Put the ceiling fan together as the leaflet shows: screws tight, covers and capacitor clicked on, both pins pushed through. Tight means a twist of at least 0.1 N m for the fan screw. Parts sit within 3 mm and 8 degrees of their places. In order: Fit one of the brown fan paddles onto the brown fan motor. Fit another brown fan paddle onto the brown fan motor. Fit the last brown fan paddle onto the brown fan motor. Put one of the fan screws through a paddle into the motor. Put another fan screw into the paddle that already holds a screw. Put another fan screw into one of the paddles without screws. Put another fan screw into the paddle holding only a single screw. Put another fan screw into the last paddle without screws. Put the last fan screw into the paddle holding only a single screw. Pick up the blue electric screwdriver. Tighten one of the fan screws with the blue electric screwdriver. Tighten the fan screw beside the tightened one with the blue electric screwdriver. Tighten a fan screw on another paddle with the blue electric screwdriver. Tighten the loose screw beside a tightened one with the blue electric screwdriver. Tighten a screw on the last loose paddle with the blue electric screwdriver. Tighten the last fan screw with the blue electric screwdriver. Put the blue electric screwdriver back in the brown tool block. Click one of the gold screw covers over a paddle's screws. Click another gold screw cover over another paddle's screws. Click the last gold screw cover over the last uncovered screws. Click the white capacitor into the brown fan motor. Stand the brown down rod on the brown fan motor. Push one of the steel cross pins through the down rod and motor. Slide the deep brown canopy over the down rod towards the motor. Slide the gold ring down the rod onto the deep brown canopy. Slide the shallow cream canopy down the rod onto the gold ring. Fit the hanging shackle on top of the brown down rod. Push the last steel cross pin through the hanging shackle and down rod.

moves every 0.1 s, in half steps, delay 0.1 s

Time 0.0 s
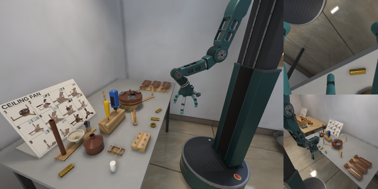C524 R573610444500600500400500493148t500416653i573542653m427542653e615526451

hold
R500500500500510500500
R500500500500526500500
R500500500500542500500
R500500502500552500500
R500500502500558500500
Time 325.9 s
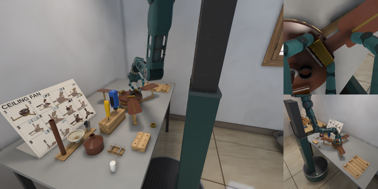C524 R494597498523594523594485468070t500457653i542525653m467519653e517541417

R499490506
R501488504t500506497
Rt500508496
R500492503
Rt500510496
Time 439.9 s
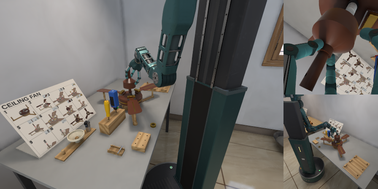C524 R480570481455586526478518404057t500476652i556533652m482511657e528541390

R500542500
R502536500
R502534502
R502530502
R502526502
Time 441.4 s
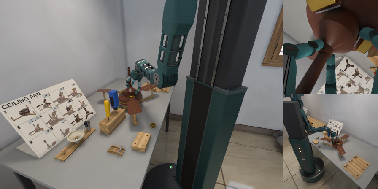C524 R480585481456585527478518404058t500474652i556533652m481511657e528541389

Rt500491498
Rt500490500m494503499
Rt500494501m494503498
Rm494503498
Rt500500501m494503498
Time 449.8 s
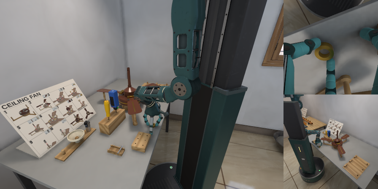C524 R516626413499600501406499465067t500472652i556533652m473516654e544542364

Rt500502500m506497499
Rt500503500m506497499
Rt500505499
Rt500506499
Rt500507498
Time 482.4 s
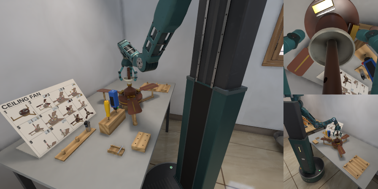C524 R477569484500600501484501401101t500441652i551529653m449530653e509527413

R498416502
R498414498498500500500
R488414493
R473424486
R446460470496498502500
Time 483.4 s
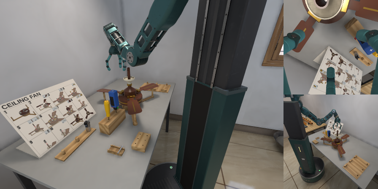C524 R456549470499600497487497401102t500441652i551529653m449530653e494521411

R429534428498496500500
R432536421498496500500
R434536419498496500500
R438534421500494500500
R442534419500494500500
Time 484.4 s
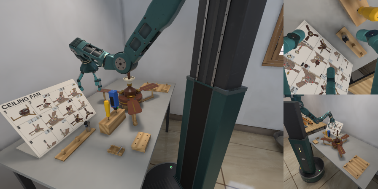C524 R425568427500600497496497400102t500441652i551529653m449530653e484524389

R469546411504494500500
R474546416504494502500
R483546438
R491542463500498500500
R497526484500498500500
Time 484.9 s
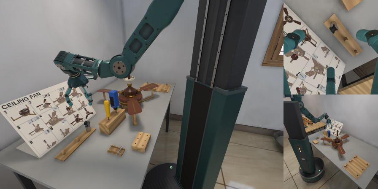C524 R418580408500600500500500400102t500441652i551529653m449530653e483524380

R498508496
hold
hold
R500500500
R500510500e500510500
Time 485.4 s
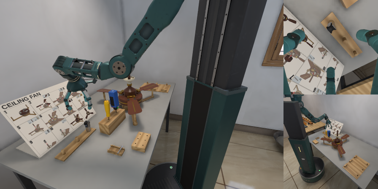C524 R418582407500600500501500400102t500441652i551529653m449530653e483525379

R500524500e500524500
R500540500e500538500
R500552500e500544500
R500554500e500546500
R500548500e500544500
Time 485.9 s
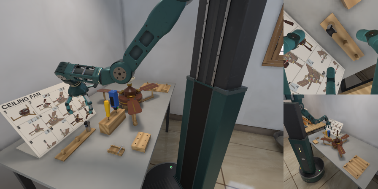C524 R418592407500600500501500400102t500441652i551529653m449530653e483534379

R500544500e500544500
R500542500e500544500
R500538500e500544500
R500528500e500542500
R500514500e500526500
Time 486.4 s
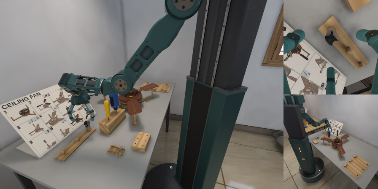C524 R417603407500600500501500400102t500441652i551529653m449530653e483545379

hold
hold
hold
hold
Rt500504500i498499500m502499500
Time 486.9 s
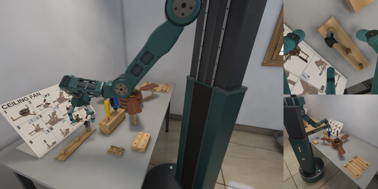C524 R417603407500600500501500400102t500441652i551529653m449530653e483546379

Rt500509500i493496500m507496500
Rt500512500i490494500m510494500
Rt500510500i490494500m510494500
Rt500511500i490494500m510494500
Rt500511500i490494500m510494500
Rt500512500i489494500m511494500
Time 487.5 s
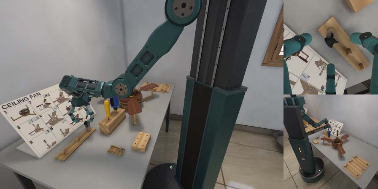C524 R417604407500600500501500400071t500457652i538522653m461522653e483546379

Rt500503500i495497499m505497499
Rt500512497i484491495m516491495
Rt500502500i498499500m503498500
Rt500508498i491495497m509495497
Rt500497501i505503502m495503502
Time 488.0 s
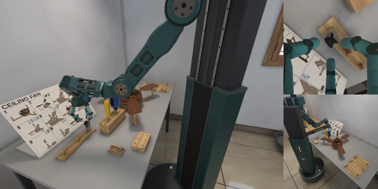C524 R417604407500600500501500400043t500469651i525515651m475514651e483546379

hold
Ri505503502m495503502
hold
hold
R504524498
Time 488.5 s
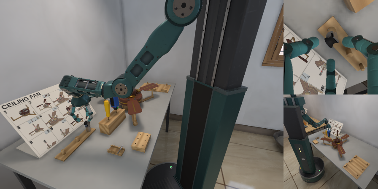C524 R417604407500600500501500400049t500467652i529517652m471516652e483546379

R508550497
R506564494
R500560496
R498548498
R500534500
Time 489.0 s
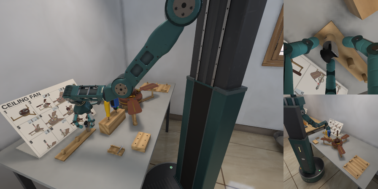C524 R418617406501600500501500400049t500467652i529517652m471516652e482546379

R500516500
R500504500
hold
R500500500
Rt500501500i498499500m502499500
Rt500507500i493496500m507496500
Rt500511500i490494500m510494500
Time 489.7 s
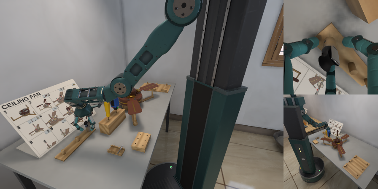C524 R418620406500600500501500400048t500468652i528516652m472516652e482545379

Rt500511500i490494500m510494500
Rt500508500
Rt500505498i492495496m508496496
Rt500513494i483490490m517490490
Rt500520489i475486483m525486483
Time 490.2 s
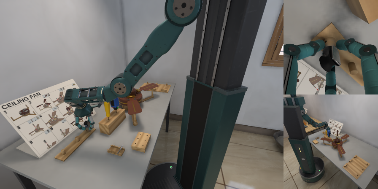C524 R418620406500600500501500400024t500479652i517510652m483510652e482545379

Ri477487485m524486485
Rt500515492i482489489m519489489
Rt500515493
hold
hold
R500486500
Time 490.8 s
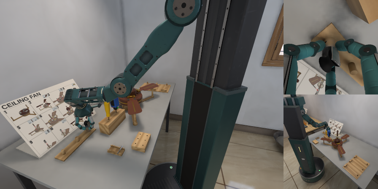C524 R418620406500600500501500400021t500480651i516509651m484510651e482545379

R500474500
R500468500
R500468500
R500468500
R500468500t500518491i479487487m522487487
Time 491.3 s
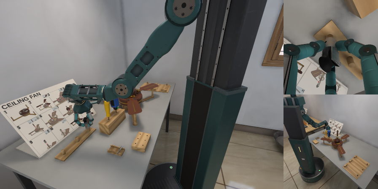C524 R418612406500600500501500400021t500480651i516509651m484510651e483546379

R500468502500498500500t500520489i476486484m524485484
R500468502t500523488i474484482m527484482
R498478502
Rt500522488
Ri474484482
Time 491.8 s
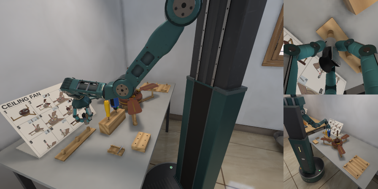C524 R418606406500600500502500400021t500481651i516509651m484509651e484547379

hold
R500498500
R502490500e500490500
R502476500e500474500
R500460500e500460500
R500448500e500456500
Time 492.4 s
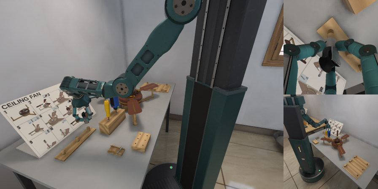C524 R418603406500600500502500400021t500480651i516509651m484509651e484542379

R500442500e500456500
R500448500e500456500
R500456498e500456500
R500458500e500456500
R500460500e500456500
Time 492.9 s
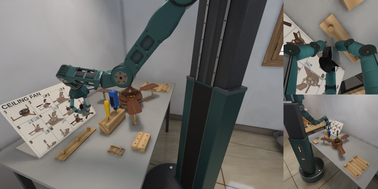C524 R418589406500600500502500400021t500480651i516509651m484509651e484531379

R500470500e500456500
Ri474484482m526483481
R500496500i474484482m526483481
Ri474484483m526483482
Ri474484483m526483482
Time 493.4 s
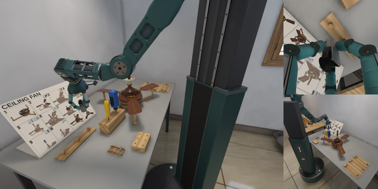C524 R418585406500600500502500400021t500480651i516509651m484509651e484525379

Rt500522487i474484482m526483481
R502496500i474484482m526483481
R509476509i474484482m526483481
R520456522i474484482m526483482
R537444545t500522488i474484482m526483482
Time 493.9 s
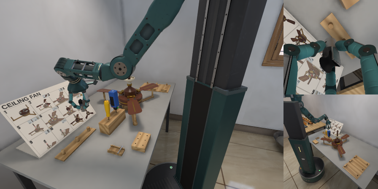C524 R419581408500600500502500400021t500481651i516509651m484509651e485526380

R551446562i474484482m526483482
R557446573i474484482m526483482
R555448574i474484482m526483482
R552450576i474484482m526483482
R556454577i474484482m526483482
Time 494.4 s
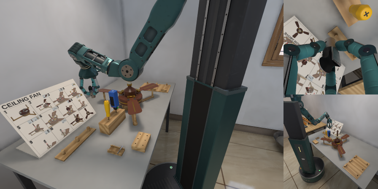C524 R432567425499600500502500400021t500481651i516509651m484509651e493530387

R558452579502502498500i474484482m526483482
R558452579i474484482m526483482
R558454579i474484482m526483482
R558456579500500500500i474484482m526483482
R558458577i474484482m526483482
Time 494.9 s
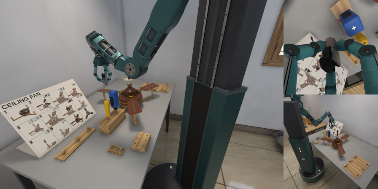C524 R447555445500600500501500400021t500481651i516509651m484509651e497529397

R556458575i474484482m526483482
R556456575i474484482m526483482
R556454577i474484482m526483482
R558454579i474484482m526483482
R562456581i474484482m526483482
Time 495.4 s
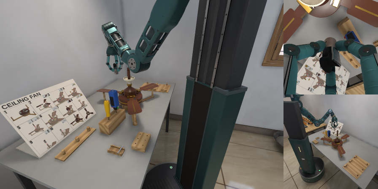C524 R462544465500600500501500400021t500481651i516509651m484509651e500525411

R562460581i474484482m526483482
R558468577i474484482m526483482
R544486556i474484482m526483482
R528504532i474484482m526483482
R511508513i474484482m526483482
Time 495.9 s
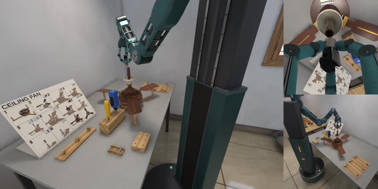C524 R476537483500600500501500400021t500481651i516509651m484509651e505520421

Ri474484482m526483482
Ri474484482m526483482
Ri474484482m526483482
R502500500i474484482m526483482
R506504502495504508500i474484482m526483482
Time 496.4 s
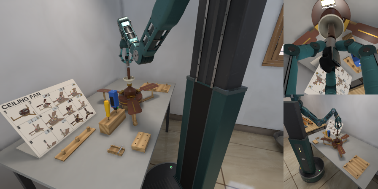C524 R477538484500600500501500400021t500481651i516509651m484509651e505520421

R510506503491508513500i474484482m526483482
R512510505487512519500i474484482m526483482
R514510505484512521500i474484482m526483482
R512510505489508517500i474484482m526483482
R506508502493504512500i474484482m526483482
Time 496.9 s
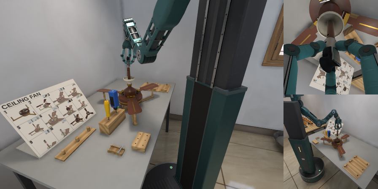C524 R479540485486599491494490401021t500481651i516509651m484509651e510520424

R500508498i474484482m526483482
R496504498i474484482m526482482
R494502496i474484482m526482482
R494502496502502498500i474484482m526482482
R494502496505502492500i474484482m526482482
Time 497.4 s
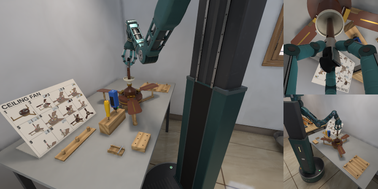C524 R479542485482598489493488401021t500481651i516509651m484509651e511521424

R494502498507500486500i474484482m526482481
R492502495509498483500i474484482m526482481
R492502493511500481500i474484482m526482481
R492500493511500483500i474484482m526482481
R494500496509500487500i474484482m526482481
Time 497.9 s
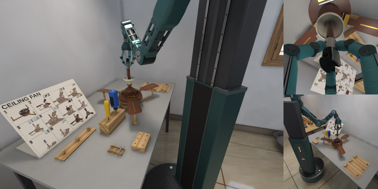C524 R477543484496600497492497400021t500481651i516509651m484509651e506521420

R498500498505500492500i474484482m526482481
R500500500i474484482m526482481
Ri474484482m526482481
Ri474484482m526482481
R500500500500496500500i474484482m526482481
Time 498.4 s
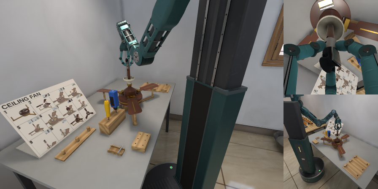C524 R477543484500600500492500400021t500481651i516509651m484509651e505521420

R502506500500476500500i474484482m526482481
R504512502498460500500i474484482m526482481
R504512502500466500500i474484482m526482481
R502508500500488502500i474484482m526482481
R500506500500522502500i474484482m526482481
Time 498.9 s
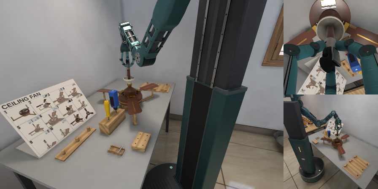C524 R477545484501600500513500401021t500481651i516509651m484509651e508523419

R498504500500552500500i474484482m526482481
R498502500500564500500i474484482m526482482
R498502500500560500500i474484482m526482481
R500502500500518500500i474484482m526482481
R502502498500474498500i474484482m526482481
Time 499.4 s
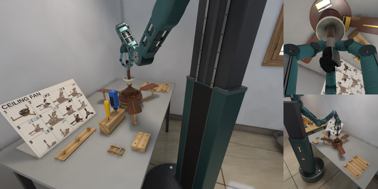C524 R477546484499600499471499404021t500481651i516509651m484509651e504521420

R504504498500464498500i474484482m526482481
R502504500500476500500i474484482m526482481
R500502500500488500500i474484482m526482481
Ri474484482m526482481
Ri474484482m526482481
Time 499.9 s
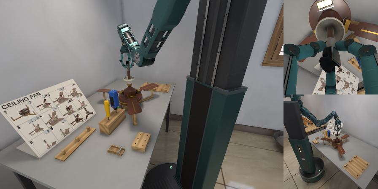C524 R477547484501600499492499400021t500481651i516509651m484509651e506523419

Ri474484482m526482481
Ri474484482m526482481
R500506500i474484482m526482481
R498514500i474484482m526482481
R498516500i474484482m526482481
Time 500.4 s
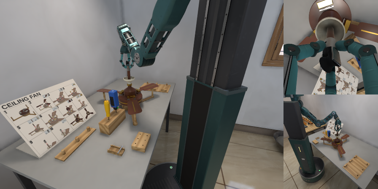C524 R477548484500600499491499400021t500481651i516509651m484509651e506523418

R498512500i474484482m526482481
R500510498i474484482m526482481
R500508498i474484482m526482481
Ri474484483m526482482
R500506500i474484483m526482482
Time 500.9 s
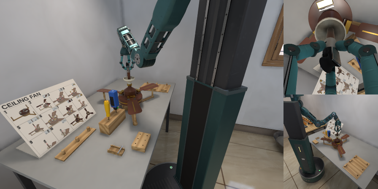C524 R477550484500600500491500400021t500481651i516509651m484509651e506524418

Ri474484482m526482481
Ri474484483m526482482
Rt500517491i480487487m520486487
Rt500506498i493495497m507495497
Rt500499500i501500500m499500500
Rt500499500
Rt500498500i501501500m499501500
Rt500498500i501501500m499501500
Rt500494500i506504500m495503500
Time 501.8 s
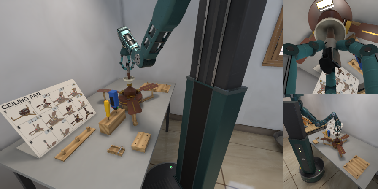C524 R477551484501600499492499400026t500478651i518510652m481511651e507524417

Rt500490501i510506501m491505501
Rt500492501
hold
hold
hold
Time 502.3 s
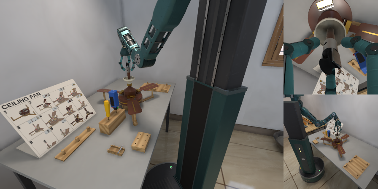C524 R477551484500600499492499400047t500468652i528516652m473516652e507524417

R500478500t500499500
R502456500
R500440500500500502500
R498438500
R498444500
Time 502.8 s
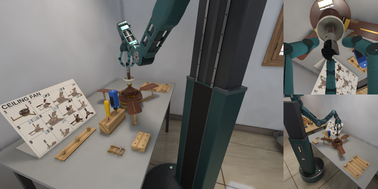C524 R477540484499600499492499400047t500468652i528516652m473516652e504520421

R500462498
R502480496
hold
hold
hold
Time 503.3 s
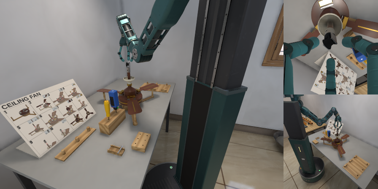C524 R477535484500600499492499400047t500467652i528516652m473516652e503518423

Rt500497501i502501501m497502501
Rt500485504i513508503m486508503
Rt500467505i529517504m471517504
Rt500460501i536521500m462522500
Rt500465496i533519496m468519496
Rt500479495
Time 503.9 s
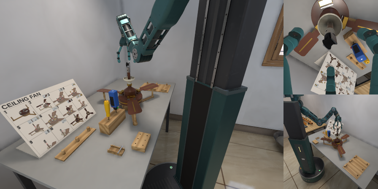C524 R477535484500600499492499400132t500425655i564537655m435537655e503518423

Rt500490497m492505497
Ri503502499
hold
R500498500t500503500i498499500m502499500
R500480498t500515500i493496500m507496500
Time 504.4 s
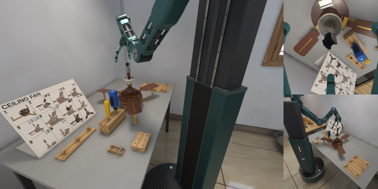C524 R477535484500600499492499400148t500416652i573542652m428542652e503518423

R502456494500498500500t500513500i489494500m511494500
R500458468500496500500t500510500i490494500m510494500
R499480432500494500500t500505500i490494500m510494500
R497512406500492500500t500504500i490494500m510494500
R498536398500492500500t500504500i490494500m510494500
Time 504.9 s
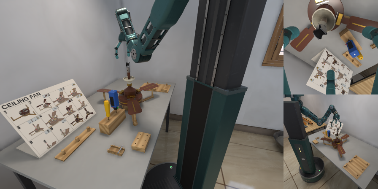C524 R477529472499600500496500400115t500432653i557533653m444532652e502521419

R494554397498494500500t500506500i490494500m510494500
R491560403498494500500t500507500i490494500m510494500
R491564407498494498500t500508500i490494500m510494500
R491568409498494498500t500508500i490494499m510494498
R491568411500496500500t500509500i490494494m510494493
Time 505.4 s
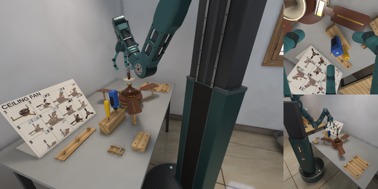C524 R475544446500600500501500400085t500443653i542524652m459524652e508534397

R491564411500496500500t500509500i490494490m510494489
R491562407500494500500t500509500i489494486m511494487
R491560405498494500500t500512494i490494489m510494490
R495562407498496502500t500512490i491495494m509495495
R501564410498496500500t500511486i491495498m508495498
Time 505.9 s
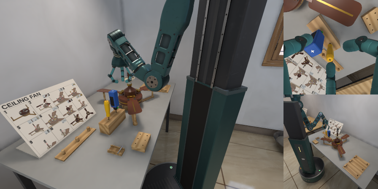C524 R473561422500600500505500400048t500460647i525515637m475514637e521542379

R503566412500494500500t500511489i490494500m510494500
R503566414500494500500t500510494i495497500m505497500
R498570416498494502500t500508498i495497500m505497500
R496572415498496502500t500506499
R495574413498496500500t500504500i497498500
